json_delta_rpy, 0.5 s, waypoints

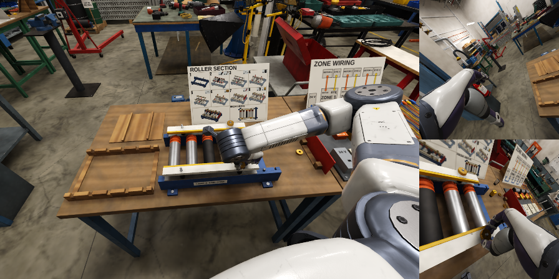R 406 -314 134, 0 0 -100, 35 -94 0, 21, tips 16 27 124, 20 65 125, 7 62 125, -10 43 56, -22 42 51. L 439 395 485, 42 0 -91, -91 0 -42, 96, tips 15 12 123, 21 -106 124, 4 -106 125, -13 -107 122, -28 -104 102. Base. Camera 120 -37 660, 62 -31 -72, -45 -89 0

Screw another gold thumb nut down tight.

{"right": {"position": {"x": 3.2, "y": 1.4, "z": -0.4}, "rotation": {"roll": 0.1, "pitch": -0.2, "yaw": 0.0}, "grip": 0.41, "thumb": {"thumb_x": 0.0, "thumb_y": -11.3, "thumb_z": 0.2}, "index": {"index_x": 0.3, "index_y": 12.1, "index_z": 0.2}, "middle": {"middle_x": -1.1, "middle_y": 13.1, "middle_z": 0.3}, "ring": {"ring_x": 0.0, "ring_y": -2.0, "ring_z": 3.0}, "little": {"little_x": 0.0, "little_y": 0.0, "little_z": 2.0}}, "left": {"position": {"x": 1.5, "y": 0.4, "z": -0.8}, "rotation": {"roll": 0.0, "pitch": 0.1, "yaw": 0.0}}}
